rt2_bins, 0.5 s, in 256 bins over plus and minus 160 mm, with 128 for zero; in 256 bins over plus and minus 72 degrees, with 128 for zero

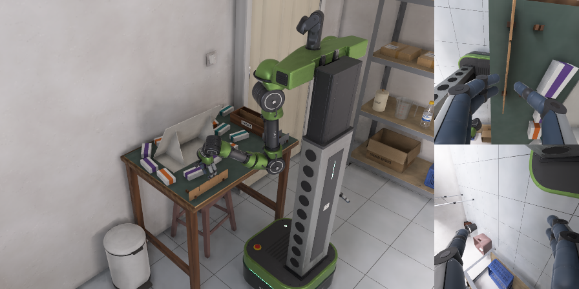R -99 -267 542, -63 -17 -75, 73 18 -66, 126, tips 0 -75 146, 12 74 147, -12 74 147. L 267 423 916, 1 -14 -99, 100 4 1, 24, tips 0 21 145, 12 -19 146, -12 -20 146. Base. Camera -974 1472 2168, 62 -56 -55, -67 -74 0

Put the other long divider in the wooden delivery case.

0 128 128 128 128 128 128 0 128 128 128 128 128 128 128 128 128 129 128 94 128 129 129 209 128 126 128 128 129 128 128 129 128 128 128 128
